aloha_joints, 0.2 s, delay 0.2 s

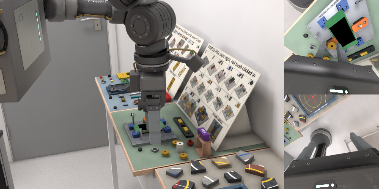R joints -38 141 31 110 -58 29 148, 488 -385 343, 0 0 -100, 0 -100 0, 110. L joints 81 22 -108 100 -70 -11 134, 474 159 60, 0 0 -100, 55 84 0, 34. Torso joints 827. Base. Camera 495 -1078 699, -4 92 -39, 100 2 -5
[1.419, 0.380, -1.886, 1.738, -1.222, -0.197, 2.337, 0.31, -0.669, 2.459, 0.537, 1.913, -1.008, 0.499, 2.589, 1.00, 0.827, 0.000, 0.000, 0.000]

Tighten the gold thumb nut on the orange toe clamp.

[1.418, 0.381, -1.886, 1.741, -1.223, -0.198, 2.339, 0.00, -0.669, 2.458, 0.536, 1.914, -1.008, 0.499, 2.588, 1.00, 0.826, 0.000, 0.000, 0.000]
